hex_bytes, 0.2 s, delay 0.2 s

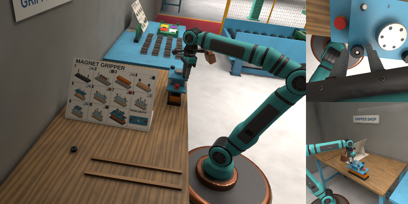R 249 576 1281, 0 100 1, -26 -1 97, 36. Base. Camera 745, 6 52 85, 99 -11 0

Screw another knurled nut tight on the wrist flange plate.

7FE8058037F880B2F4AB9800800800
